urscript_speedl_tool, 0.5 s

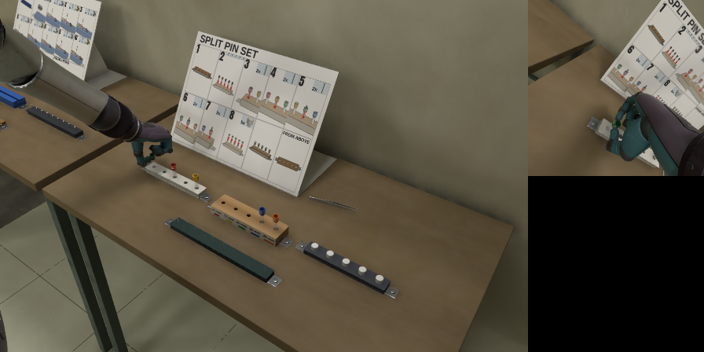R -271 688 959, 3 100 4, 59 -5 80, 6, tips 17 31 106, 18 62 108, 6 43 74, -10 40 66, -21 39 59. Base. Camera 725, 0 61 79, 100 0 0

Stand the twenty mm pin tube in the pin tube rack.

speedl(in_tool([0.000, 0.001, 0.000, 0.00, 0.00, 0.00]), a=5)
rq_move(252)
set_thumb([0.000, 0.003, -0.001])
set_index([0.001, -0.006, -0.001])
set_middle([0.000, 0.000, 0.000])
set_ring([0.000, 0.000, 0.000])
set_little([0.000, 0.000, 0.000])
set_base([0.000, 0.000, 0.000])
